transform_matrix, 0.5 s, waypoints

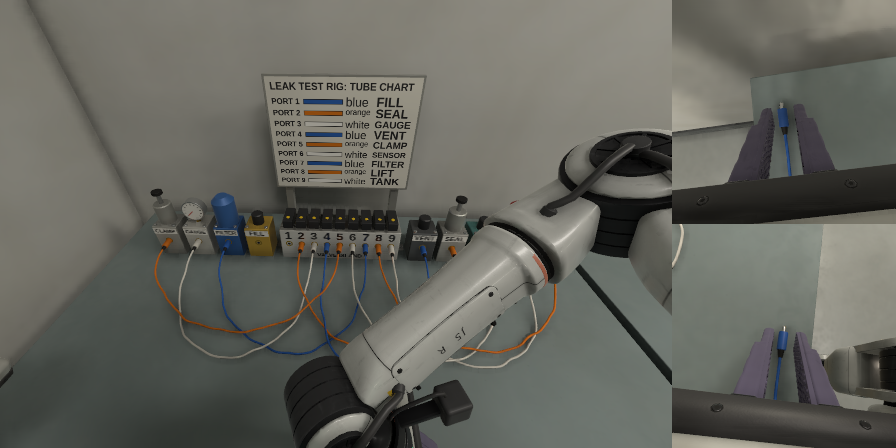R 240 -134 45, -2 -54 -84, -100 4 0, 24. L 272 512 44, 3 54 -84, 100 -5 0, 25. Base. Head 0 38. Camera 156 0 520, 79 0 -62, 0 -100 0
right matrix: -0.033 -0.999 -0.020 0.240 -0.838 0.038 -0.544 -0.134 0.545 -0.001 -0.839 0.045; gripper: 0.024
left matrix: 0.037 0.999 0.027 0.272 0.839 -0.046 0.542 0.512 0.543 0.002 -0.840 0.044; gripper: 0.025
base: 0.000 0.000 0.000
head: -0.001 0.665

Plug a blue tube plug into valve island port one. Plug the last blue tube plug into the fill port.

right matrix: -0.033 -0.999 -0.020 0.241 -0.838 0.039 -0.544 -0.136 0.544 -0.001 -0.839 0.031
left matrix: 0.037 0.999 0.027 0.270 0.839 -0.045 0.541 0.513 0.542 0.002 -0.840 0.031
head: 0.001 0.665
